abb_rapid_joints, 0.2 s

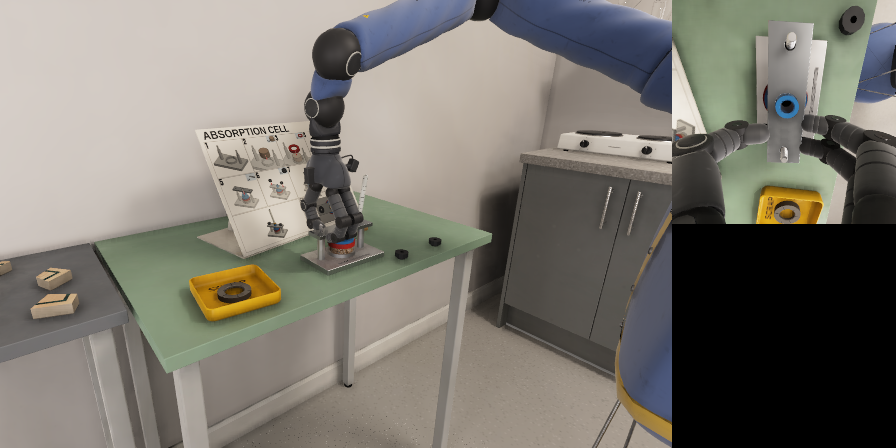R joints 117 12 -115 104 -67 22 12, 696 61 59, -2 -3 -100, -98 19 1, 33, tips 0 -28 157, 15 28 160, -15 28 159. Torso joints 547. Base. Camera 169 646 359, 62 -71 -33, -75 -66 1
MoveAbsJ [116.7,11.7,-114.9,104.5,-66.9,21.6,11.6], vmax, fine, tool0;
g_MoveTo 33.2;
Set_thumb [0.0,-27.5,157.3];
Set_index [15.2,28.0,159.7];
Set_middle [-15.2,28.3,159.4];
Set_torso [546.6];
Set_base [0.0,0.0,0.0];

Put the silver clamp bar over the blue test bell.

MoveAbsJ [116.7,11.7,-114.9,104.4,-67.0,21.6,11.6], vmax, fine, tool0;
g_MoveTo 18.7;
Set_thumb [0.0,-13.5,151.3];
Set_index [15.2,14.0,153.8];
Set_middle [-15.2,15.3,154.4];
